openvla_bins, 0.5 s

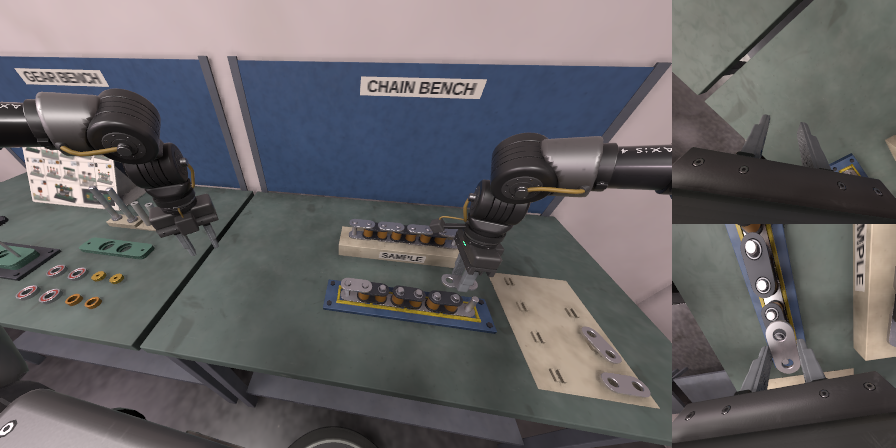R 292 129 525, 0 81 59, 17 -58 80, 36. L -318 53 537, 0 75 66, 86 -34 39, 39. Base. Camera 564, 0 -75 -66

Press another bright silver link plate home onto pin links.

64 126 127 128 128 128 2 128 128 128 128 128 128 91 128 128 128
